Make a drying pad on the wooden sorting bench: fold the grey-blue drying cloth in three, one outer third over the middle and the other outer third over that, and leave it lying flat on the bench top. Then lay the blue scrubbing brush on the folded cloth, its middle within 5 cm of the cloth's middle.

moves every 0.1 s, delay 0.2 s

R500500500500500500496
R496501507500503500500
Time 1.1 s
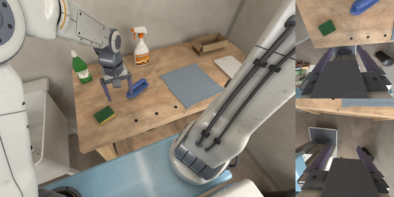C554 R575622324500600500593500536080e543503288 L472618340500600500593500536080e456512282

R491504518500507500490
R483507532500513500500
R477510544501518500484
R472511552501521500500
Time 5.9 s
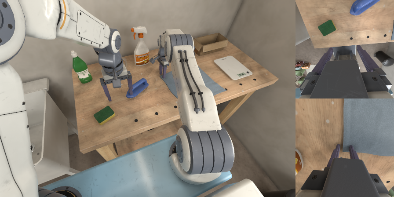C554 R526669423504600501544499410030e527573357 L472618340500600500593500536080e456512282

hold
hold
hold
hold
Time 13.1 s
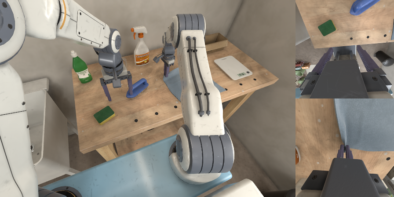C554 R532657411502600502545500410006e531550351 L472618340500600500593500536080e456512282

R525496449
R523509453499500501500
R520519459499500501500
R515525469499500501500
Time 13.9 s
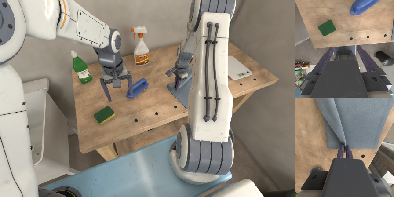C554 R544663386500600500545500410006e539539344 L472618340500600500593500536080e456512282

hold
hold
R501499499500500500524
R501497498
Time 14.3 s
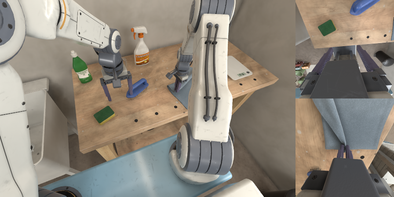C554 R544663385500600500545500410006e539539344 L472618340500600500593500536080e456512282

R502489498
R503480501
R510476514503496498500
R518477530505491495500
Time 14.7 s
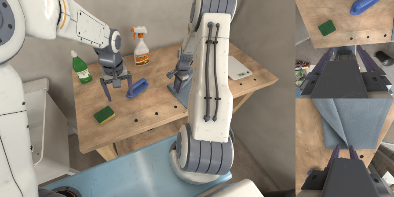C554 R545660385500600500545500411030e540537343 L472618340500600500593500536080e456512282

R525483545507487492500
R529490553508486491500
R531496556509486491500
R532500557509485491500
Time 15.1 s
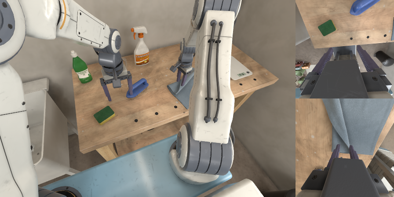C554 R552654397507600507555502417030e541537343 L472618340500600500593500536080e456512282

R532501558510485490500
R532502558510485490500
R532502558510485490500
R531503558510485490500
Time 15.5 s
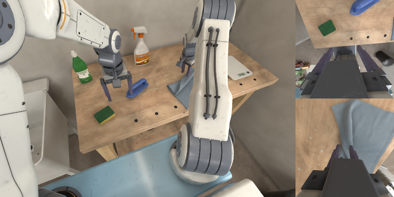C554 R563654417515597519569503428030e544546348 L472618340500600500593500536080e456512282

R530509556510484490500
R528516552509485491500
R522524541508487492500
R515528529507489493500
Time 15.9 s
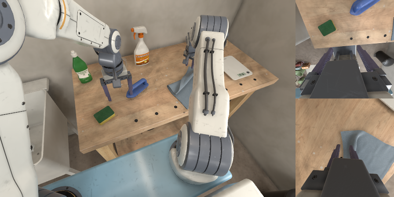C554 R573657436521592532581502442030e547560353 L472618340500600500593500536080e456512282

R507521516
hold
R501503503502499499500
hold
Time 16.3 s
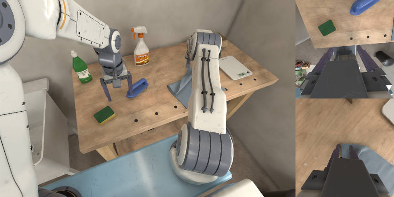C554 R577664443523589540587500450030e549571355 L472618340500600500593500536080e456512282

hold
hold
R497503499
R495506499
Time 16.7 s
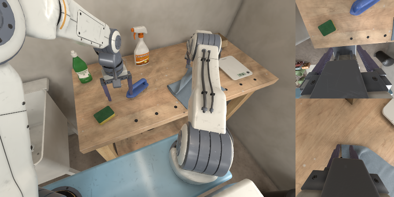C554 R577664443523588541587500450030e549571355 L472618340500600500593500536080e456512282

R494508498
R497509499
R499508499
R500506500
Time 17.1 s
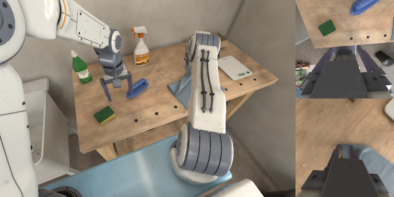C554 R576666443523588541587500450030e548572355 L472619340500600500593500536080e456512282

hold
hold
R500501500
hold
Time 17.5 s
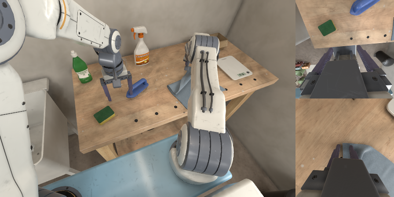C554 R576668443523588541587500450030e548573356 L472618340500600500593500536080e456512282

hold
hold
R500501500
R501502500
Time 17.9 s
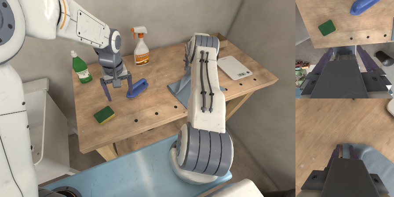C554 R576668443523588541587500450030e548573356 L472619340500600500593500536080e456512282

R502503500
R503502499500500500493
R504502498
R505502497500500500487
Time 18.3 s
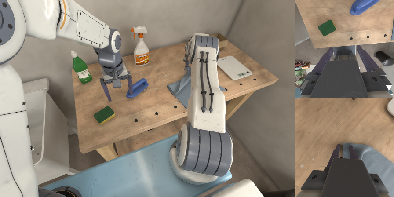C554 R576668443523588541587500450028e548574356 L472618340500600500593500536080e456512282

R505502497
R505503497500500501493
R505503497
R505503497499500500495
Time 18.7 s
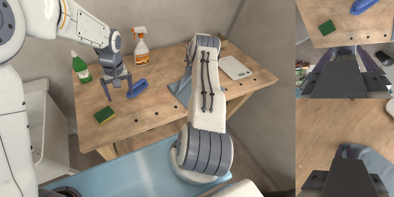C554 R577668442523588541587500450006e549573355 L472619340500600500593500536080e456512282

R504503498499500500500
R503503498
hold
hold
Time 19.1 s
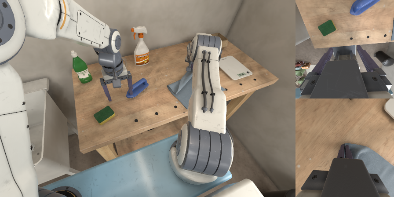C554 R578668442523588541587500451003e550573355 L472619340500600500593500536080e456512282

hold
R505492495499505500500
R510479490499510500500
R517466484500515500500
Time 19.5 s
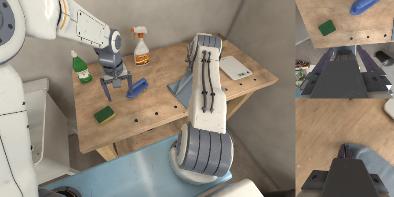C554 R579668442523588540586500450003e550572355 L472619340500600500593500536080e456512282

R523461478500518500500
R530466471500519500500
R535473467500520499500
R538485464500520499500
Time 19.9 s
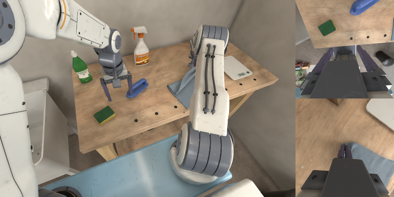C554 R586657435530588535575500434003e551561352 L472618340500600500593500536080e456512282

R538497463499520500500
R536511465499519500500
R531521470499518500500
R523526477500516499500
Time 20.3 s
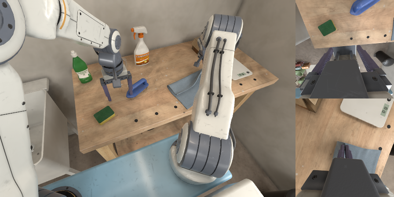C554 R598654423538588527559500419003e556554349 L472618340500600500593500536080e456512282

R515527485500513499500
R508519491
R504510496500504500500
hold
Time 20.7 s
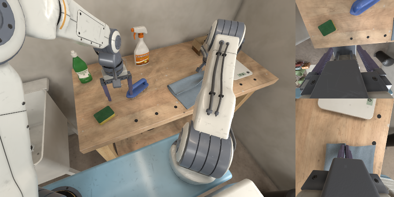C554 R605662416542588521545499411003e559560350 L472618340500600500593500536080e456512282

hold
hold
R500500501500500500527
hold
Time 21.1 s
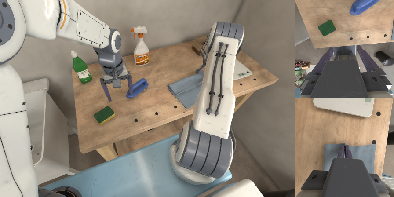C554 R605663416542588520544500410003e559560350 L472619340500600500593500536080e456512282

hold
hold
R500500498
R503503493
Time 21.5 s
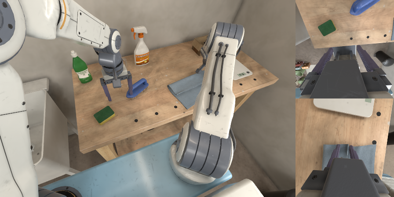C554 R605663416542588520544500410030e559560350 L472618340500600500593500536080e456512282

R507505486
R511505479
R514501473500500501500
R517494469498500504500
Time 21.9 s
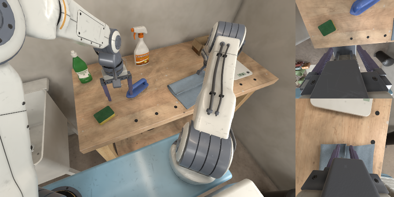C554 R607665412542588520544500410030e560559349 L472619340500600500593500536080e456512282

R519489465496500508500
R521490461495500510500
R522495459495500512500
R520503462495500511500
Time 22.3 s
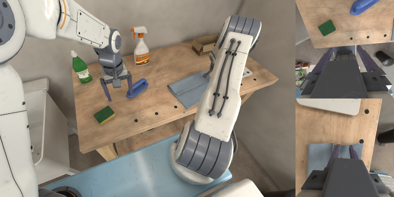C554 R613662401536592517544500410030e566552343 L472619340500600500593500536080e456512282

R517509470495500510500
R510508482
R505505491
hold
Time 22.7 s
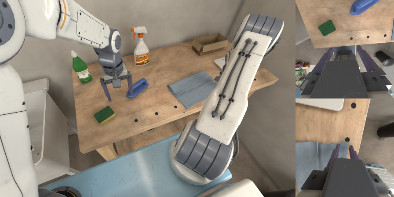C554 R619664390525596513544500410030e574551338 L472619340500600500593500536080e456512282

hold
hold
R500504502
R500507504
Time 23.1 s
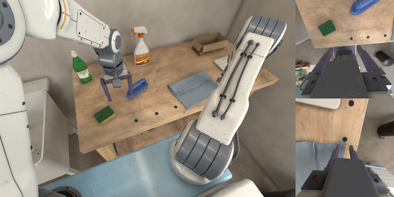C554 R619664389525596512544500410030e574551338 L472619340500600500593500536080e456512282

R500510505
R501509503
R500508501
R500506500
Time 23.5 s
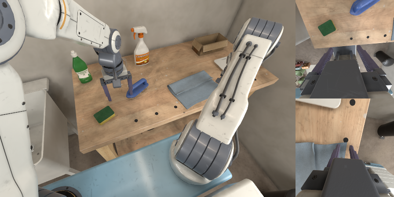C554 R619667391525596512544500410030e575554339 L472618340500600500593500536080e456512282

hold
hold
R500501500
hold
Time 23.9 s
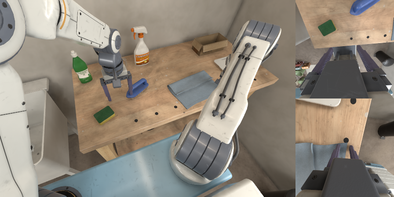C554 R619668391525596512544500410030e575555340 L472618340500600500593500536080e456512282

hold
hold
R500502501
hold
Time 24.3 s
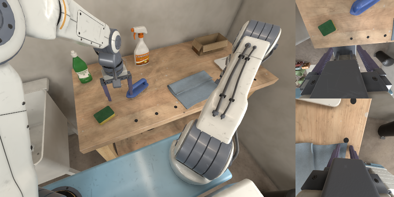C554 R619668391525596512544500410030e575555340 L472619340500600500593500536080e456512282

R499503503
R498503504500500500492
R498502505
R498502504500500500492
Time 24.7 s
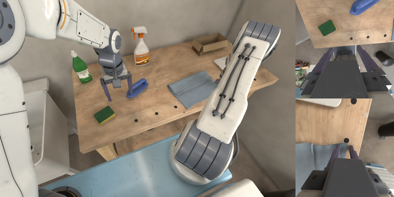C554 R619668392525596513544500410023e575556340 L472619340500600500593500536080e456512282

R497503504
R497503504499500500492
R497503504499500500493
R498503503499500500495
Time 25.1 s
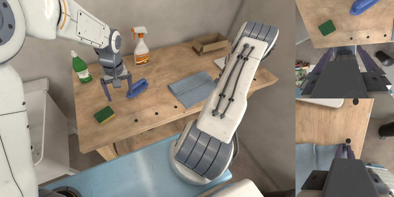C554 R619668393525596513544500410005e574556341 L472619340500600500593500536080e456512282

R499504502
R499504501
hold
hold
